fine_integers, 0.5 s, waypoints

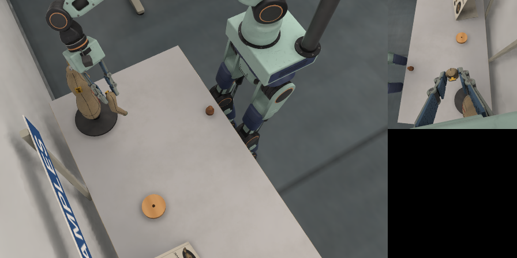R 595 -25 355, -11 45 -88, 96 27 2, 32. Base. Camera 645 615 1344, -21 -36 -91, -88 48 1
59543,-2539,35518,-16425,-21847,-4285,3202,0,0,0

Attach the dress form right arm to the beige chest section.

65515,-5122,35683,-19347,-18506,-6138,2170,-8,-7,-1
